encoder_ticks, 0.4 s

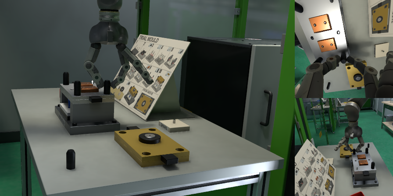R joints 30 34 3 106 -15 47 -14, 531 -247 146, 0 0 -100, 91 -40 0, 18, tips 0 -22 176, 30 123 159, 0 19 178, -30 122 159. Torso joints 809. Camera 41 -1190 340, 55 81 -22, 83 -55 5
2390,2430,2083,3253,1878,2587,1887,18,0,-22,176,30,123,159,0,19,178,-30,122,159,809

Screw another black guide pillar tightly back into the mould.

2357,2429,2041,3252,1914,2587,2023,0,0,2,165,30,118,162,0,-13,161,-30,119,162,809
